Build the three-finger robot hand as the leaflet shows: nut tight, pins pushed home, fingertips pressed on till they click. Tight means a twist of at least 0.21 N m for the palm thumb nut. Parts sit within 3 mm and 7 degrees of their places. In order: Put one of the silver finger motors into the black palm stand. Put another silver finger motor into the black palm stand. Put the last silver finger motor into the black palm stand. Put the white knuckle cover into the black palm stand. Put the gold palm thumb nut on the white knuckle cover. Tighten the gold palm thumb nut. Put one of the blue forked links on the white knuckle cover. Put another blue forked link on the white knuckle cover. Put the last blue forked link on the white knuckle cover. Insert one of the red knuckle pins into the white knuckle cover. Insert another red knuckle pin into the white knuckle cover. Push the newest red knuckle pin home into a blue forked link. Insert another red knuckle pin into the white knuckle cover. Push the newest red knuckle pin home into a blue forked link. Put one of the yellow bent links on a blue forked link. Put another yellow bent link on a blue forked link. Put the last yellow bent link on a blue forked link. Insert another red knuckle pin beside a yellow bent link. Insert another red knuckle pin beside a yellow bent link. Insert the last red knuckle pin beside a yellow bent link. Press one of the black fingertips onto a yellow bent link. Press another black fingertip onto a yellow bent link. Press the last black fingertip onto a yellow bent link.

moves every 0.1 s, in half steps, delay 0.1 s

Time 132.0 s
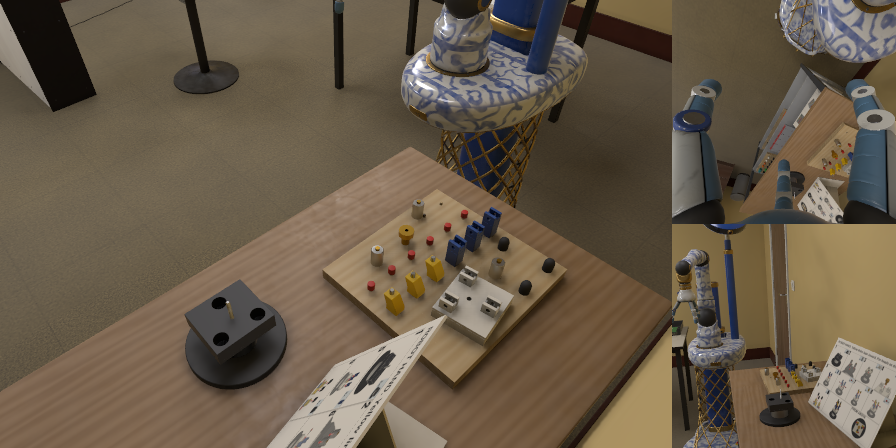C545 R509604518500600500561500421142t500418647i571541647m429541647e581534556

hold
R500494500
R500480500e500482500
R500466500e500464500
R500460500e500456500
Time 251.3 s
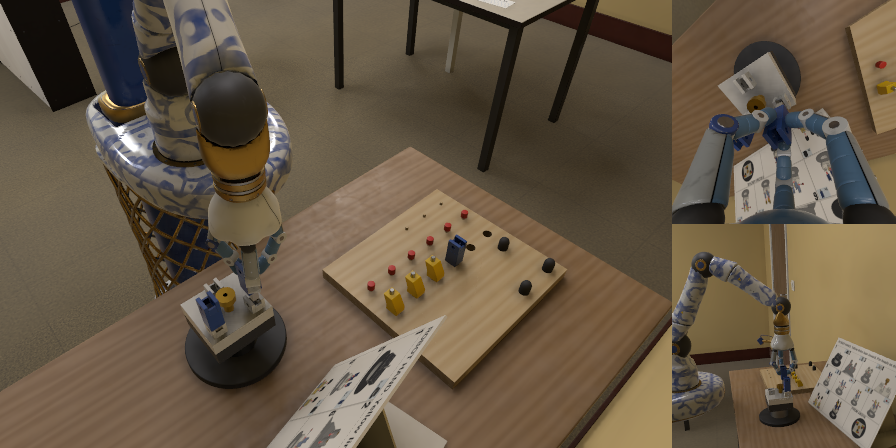C545 R470637361496600499595504468016t500482646i509505643m483510645e445533427

R500508500
R500508500
R500510500
R500510500
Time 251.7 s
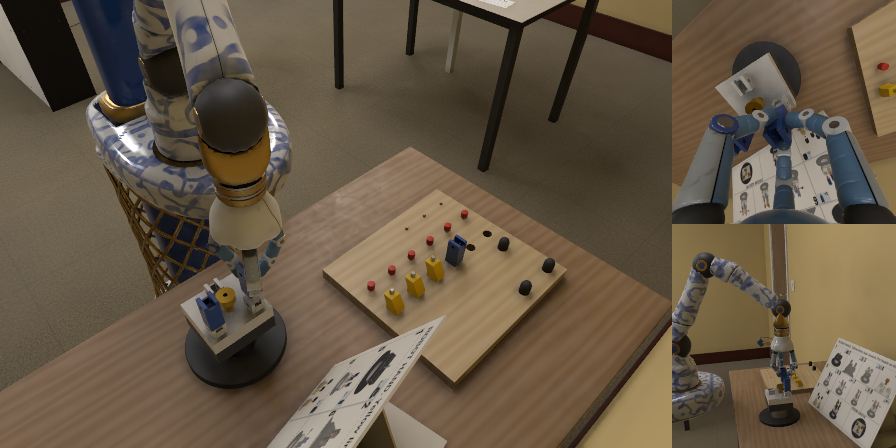C545 R470639361496600499595504468016t500482646i509505643m484510645e446533426

R500510500
R500508500t499517491i497498499
R500508500
R500508500
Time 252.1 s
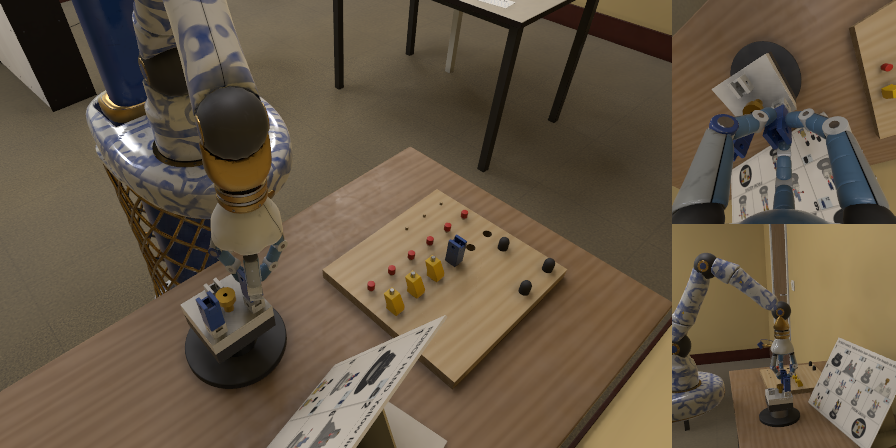C545 R470641361496600499595504468016t500482646i509505643m484510645e446534425

R500506500t500509496i499499499m509491494
Rt500499500i500500499m501500500
Ri501500500m499500500
Rt500498500i501501500m498500500
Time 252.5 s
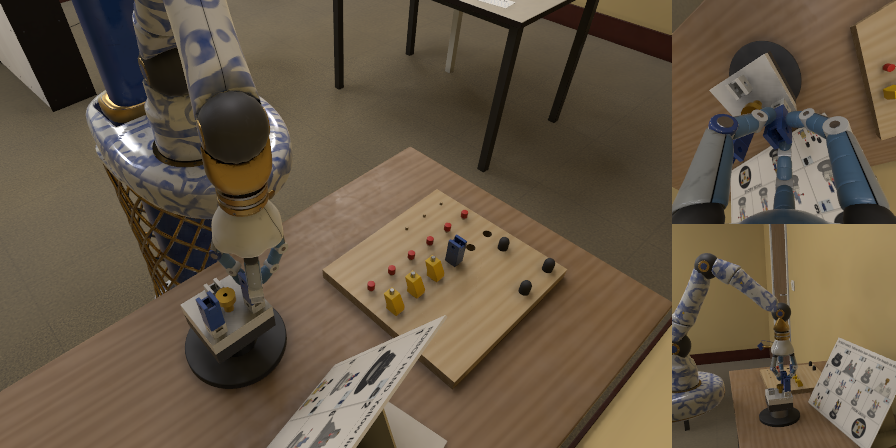C545 R470642361496600499595503468018t500480646i509506643m483511646e447534424

Rt500499500i502501500m498500500
Rt500498500i503502500m498500500
Rt500496500i504502501m497501500
Rt500497500
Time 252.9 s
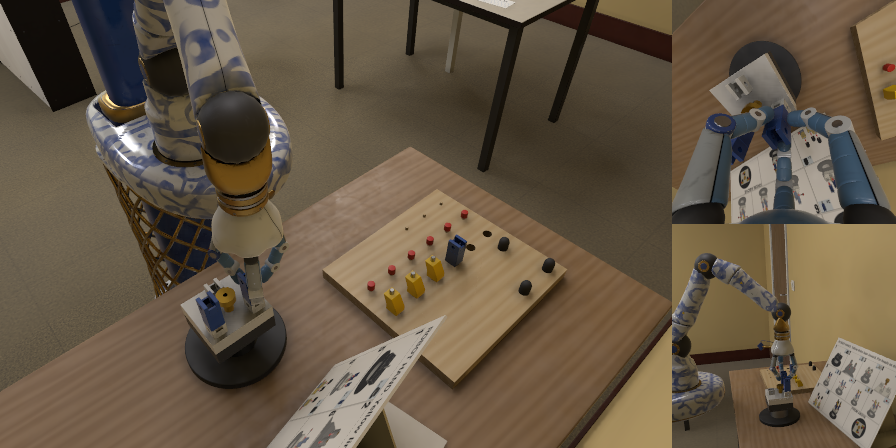C545 R470642361496600499595504468023t500478646i512507643m481511646e447534424

Ri502501500
Ri505503501
Rt500499500i507504502
hold
Ri505503502m499500501
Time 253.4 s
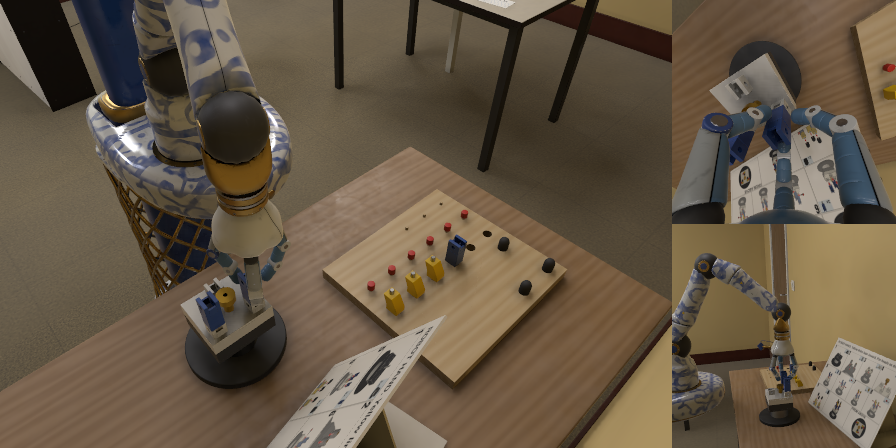C545 R470642361496600499595504468030t500475646i517510644m479512646e447534424

Rt500499500
Ri502501501
R500496500
R500490500
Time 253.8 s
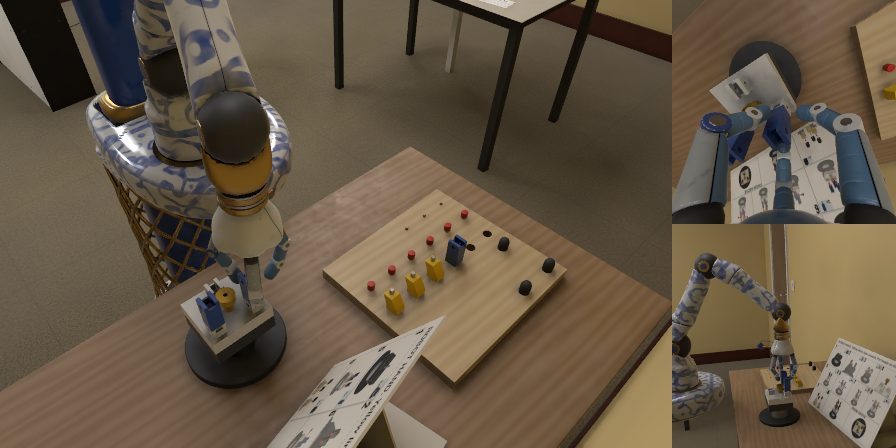C545 R470642361496600499595504468035t500474646i521513646m477513647e447534424

R500476500
R500458500i501500500
R517446507500496500500
R548446521500490500500
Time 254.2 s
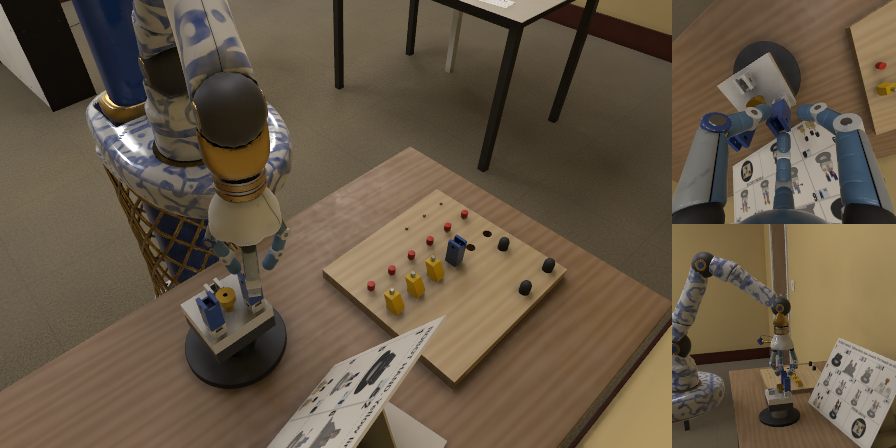C545 R470636361496600499595503468035t500474646i522513646m477513647e445533427

R581460533502484499500
R604482542502480499500
R614500546502478499500
R616508549502478499500
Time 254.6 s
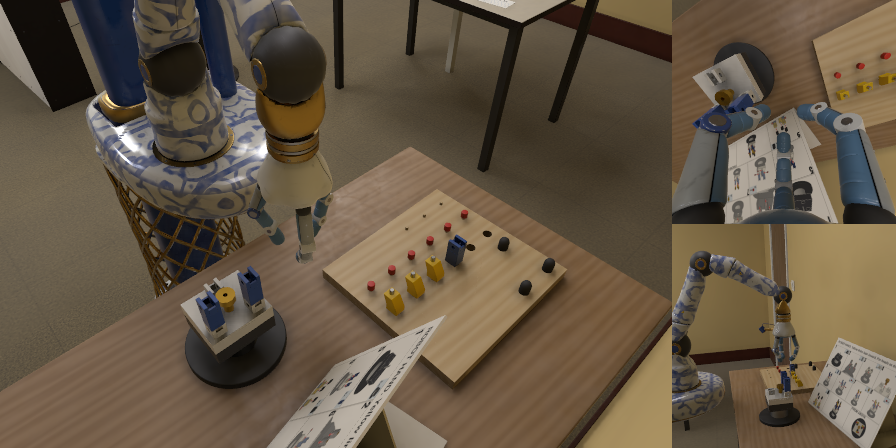C545 R489629369496600499598503481036t500474646i522513646m477513647e448532431

R616514549501478497500e551518499
R616518549503478496500
R615522548503478496500
R614528546501478497500
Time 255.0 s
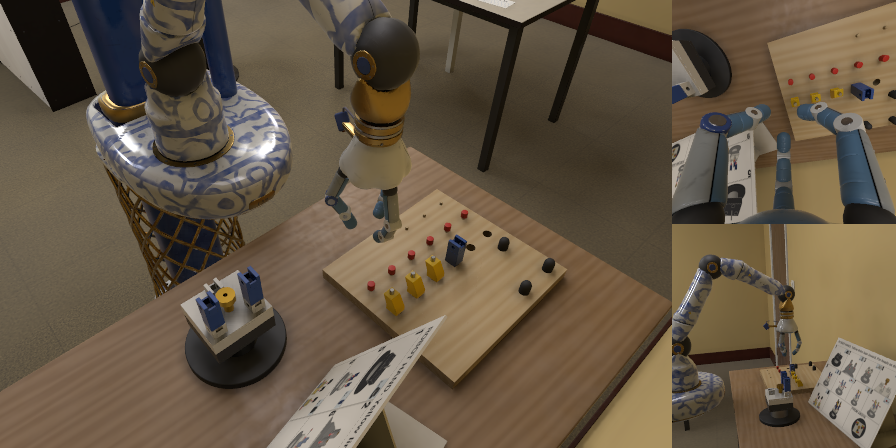C545 R514632380497600500600503497036t500474646i523513646m477513647e458536430

R613534547500478496500
R610540546500480496500
R604550542500482496500
R593562539500482496500
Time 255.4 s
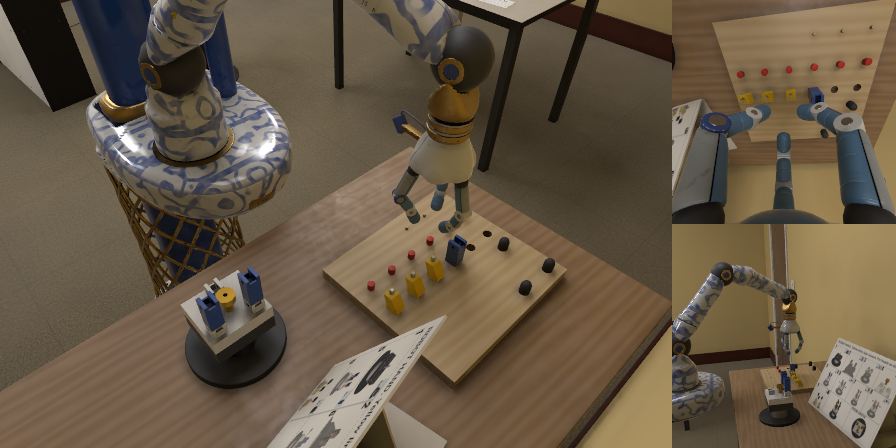C545 R538640390498600500599502513036t500474646i523513646m477513647e472544428

R570564528500486496500
R538560514
R513548504499498498500
R502528499
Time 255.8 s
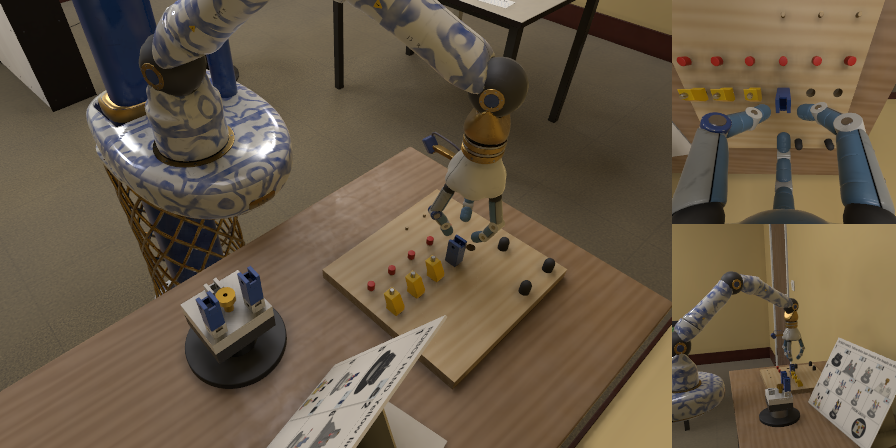C545 R551653396499600500598501521036t500474646i523513647m477513647e484555426

R499514498
hold
hold
hold
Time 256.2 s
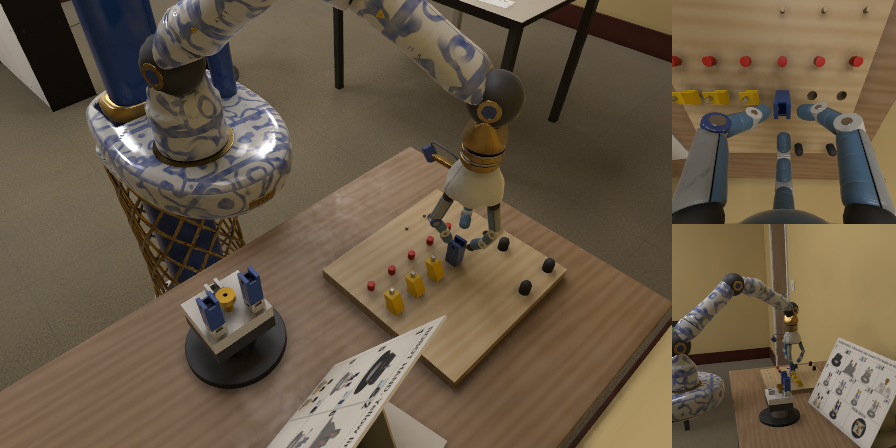C545 R551656396500600500598500521036t500474646i523513647m477512647e485556426

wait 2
R500508500
R497518499
R497530499
R497538499
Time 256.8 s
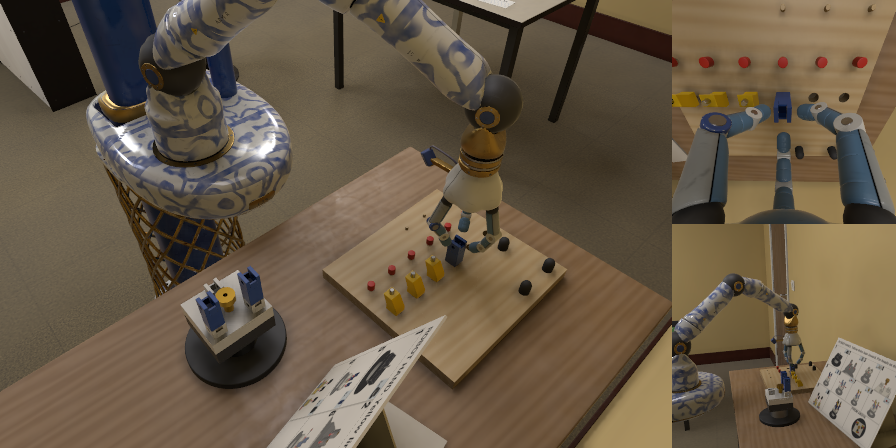C545 R551659396500600500598500521036t500474646i523513647m477513647e485557426

R500536500
R500526500
R500512500
hold
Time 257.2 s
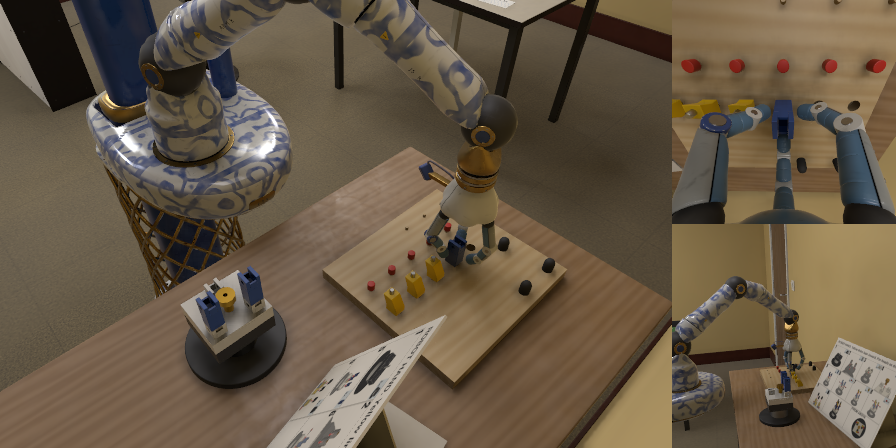C545 R551665396500600500598500521036t500474646i523513647m477512647e487560424

hold
Rt500502500i498499500m503499500
Rt500508500i493496500m508496500
Rt500511500i490494500m511494500
Rt500512500i490494500m510494500
Rt500503498i495497497m505497497
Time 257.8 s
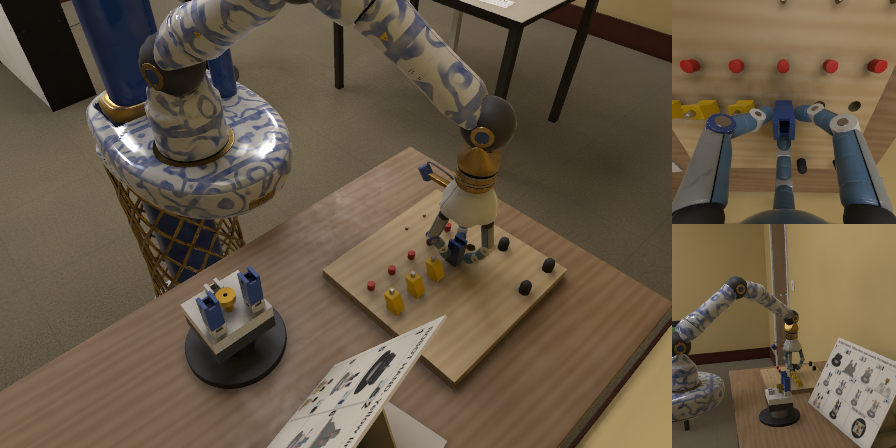C545 R550666396500600500598500521024t500480647i518510647m483510647e487560424

Rt500508494i487491491m510494492
Rt500514491i480486485m517491487
Rt500510495i487490492m510495494
Ri489490493m508497496
